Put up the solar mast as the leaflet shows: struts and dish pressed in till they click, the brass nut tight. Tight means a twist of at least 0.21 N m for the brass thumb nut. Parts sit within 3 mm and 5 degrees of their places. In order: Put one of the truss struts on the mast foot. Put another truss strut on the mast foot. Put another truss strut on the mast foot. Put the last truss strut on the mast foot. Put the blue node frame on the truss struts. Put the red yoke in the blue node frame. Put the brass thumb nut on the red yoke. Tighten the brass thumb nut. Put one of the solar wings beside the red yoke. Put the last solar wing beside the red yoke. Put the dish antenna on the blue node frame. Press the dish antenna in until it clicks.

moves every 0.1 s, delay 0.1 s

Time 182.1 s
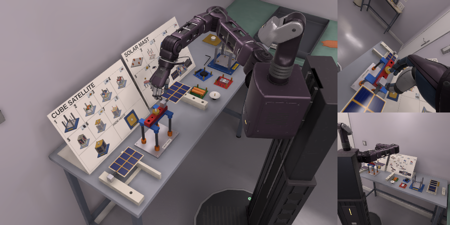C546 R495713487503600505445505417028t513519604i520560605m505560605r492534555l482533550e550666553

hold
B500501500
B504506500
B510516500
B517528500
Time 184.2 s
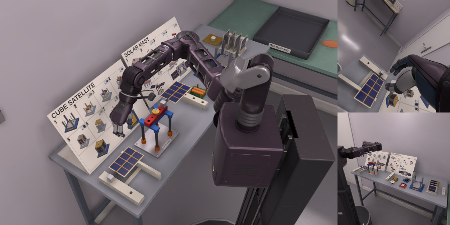C546 R462713439503600504445505417028t513519604i520560605m505560605r492534555l482533550e518666505

R484528482499500501500
R477542475498500501500
R474546471
R474548470498500502500
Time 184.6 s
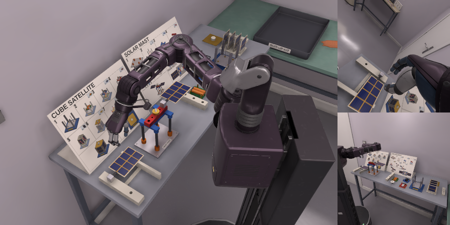C546 R457721433503600503445504417035t513515604i520564605m505564605r492534555l482533550e511669501

R475548471498500502500e468520475
R479546476498500502500
R484542481
R490534488
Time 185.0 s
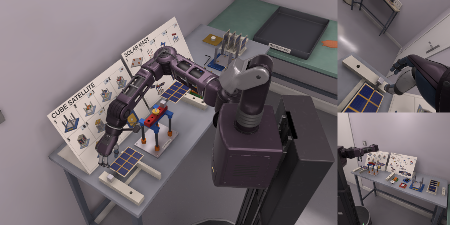C546 R447739423502600501445502417036t513515604i520564605m505564605r492534555l482533550e499676492

R495525493
R499515497
R500509499500500501500
hold
